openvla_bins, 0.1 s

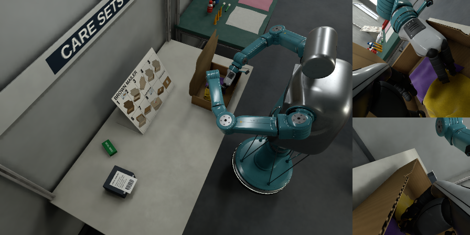R 292 -177 1515, -37 55 75, -42 63 -66, 0, tips 13 36 125, 22 50 125, 1 52 126. L 209 -208 1470, -19 45 88, -36 80 -48, 30, tips 15 -24 124, 21 -69 125, 4 -69 125. Base. Camera 1228, 0 -52 -85

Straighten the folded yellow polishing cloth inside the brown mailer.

128 128 128 128 128 128 0 128 128 128 128 128 128 128 128 128 128 128 128 128 128 128 80 128 128 128 128 128 128 128 128 128 128 128 128
